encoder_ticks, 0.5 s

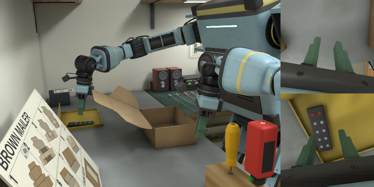R joints 89 40 -81 70 -109 76 47, 610 -332 889, 16 -5 -99, -29 -96 0, 43. L joints 79 52 -81 138 61 -88 56, 334 175 923, 16 -9 -98, -47 -88 0, 27. Torso joints 478. Base. Camera 753 798 1230, -34 -91 -24, -93 36 -3
3058,2505,1126,2840,808,2913,2583,43,2952,2640,1127,3619,2742,1049,2685,27,478,0,0,2048

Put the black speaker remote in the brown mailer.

3054,2452,1125,2756,803,2893,2555,43,2952,2640,1127,3618,2742,1049,2685,27,478,0,0,2048
